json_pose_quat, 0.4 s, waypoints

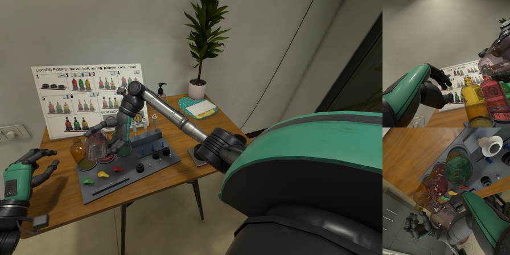R 574 -178 899, 9 99 -14, -15 -13 -98, 51, tips 17 10 124, 21 75 125, 4 77 126, -12 78 122, -28 74 109. L 634 -67 864, 55 -76 -35, -47 7 -88, 15, tips 15 -32 125, 24 -62 126, 6 -62 125, -10 -40 66, -22 -39 59. Base. Head -49 35. Camera 110 -67 1312, 46 -62 -63, -75 -66 9
{"right": {"position": [0.574, -0.178, 0.899], "rotation": [0.654, -0.751, 0.086, 0.015], "gripper": 0.051, "thumb": [0.017, 0.010, 0.124], "index": [0.021, 0.075, 0.125], "middle": [0.004, 0.077, 0.126], "ring": [-0.012, 0.078, 0.122], "little": [-0.028, 0.074, 0.109]}, "left": {"position": [0.634, -0.067, 0.864], "rotation": [0.079, -0.384, 0.725, -0.566], "gripper": 0.015, "thumb": [0.015, -0.032, 0.125], "index": [0.024, -0.062, 0.126], "middle": [0.006, -0.062, 0.125], "ring": [-0.010, -0.040, 0.066], "little": [-0.022, -0.039, 0.059]}, "base": [0.000, 0.000, 0.000], "head": [-0.856, 0.611]}

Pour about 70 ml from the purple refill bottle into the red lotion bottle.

{"right": {"position": [0.574, -0.178, 0.897], "rotation": [0.647, -0.759, 0.075, 0.002], "gripper": 0.037, "thumb": [0.017, 0.043, 0.118], "index": [0.020, 0.057, 0.121], "middle": [0.004, 0.065, 0.123], "ring": [-0.012, 0.075, 0.121], "little": [-0.027, 0.072, 0.109]}, "left": {"position": [0.633, -0.068, 0.864], "middle": [0.006, -0.062, 0.126], "ring": [-0.010, -0.040, 0.065], "little": [-0.021, -0.039, 0.059]}}
